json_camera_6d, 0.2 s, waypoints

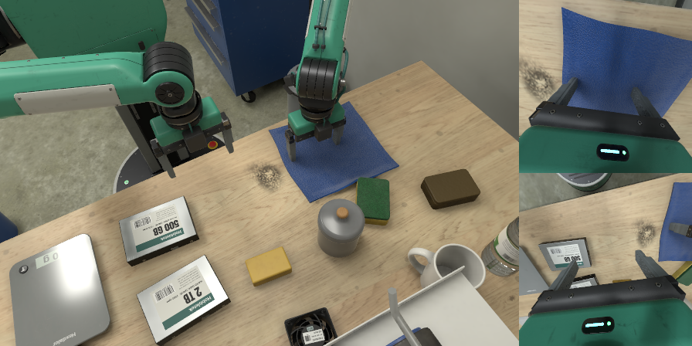R -114 -28 714, 9 55 83, 90 -40 17, 110. L 128 -60 870, 9 55 83, 93 -35 13, 103. Camera 1614, -9 -55 -83
{"right": {"position": [-0.114, -0.028, 0.714], "rotation": [-0.429, -0.731, 0.530, 0.899, -0.402, 0.173], "gripper": 0.110}, "left": {"position": [0.128, -0.060, 0.870], "rotation": [-0.364, -0.758, 0.541, 0.927, -0.350, 0.133], "gripper": 0.103}}

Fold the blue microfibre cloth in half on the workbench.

{"right": {"position": [-0.097, -0.025, 0.719], "rotation": [-0.291, -0.801, 0.523, 0.948, -0.314, 0.047], "gripper": 0.104}, "left": {"position": [0.127, -0.069, 0.857], "rotation": [-0.363, -0.760, 0.539, 0.927, -0.351, 0.129], "gripper": 0.103}}
